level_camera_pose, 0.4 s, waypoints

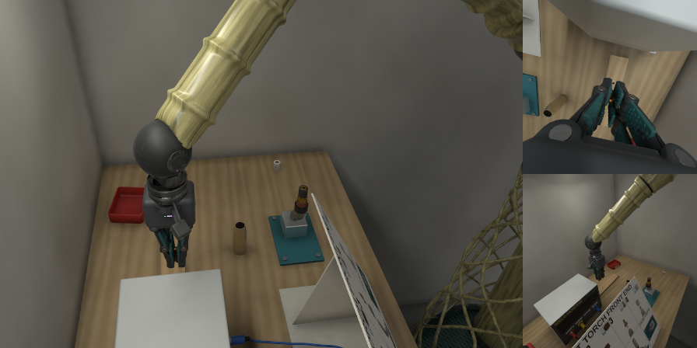R -130 642 556, 1 100 0, -99 1 -11, 7. Base. Camera 785, 2 63 77, 100 -4 0
R467660389501600500401501489007 B500500500

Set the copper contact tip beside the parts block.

R464662387500600500400500493000
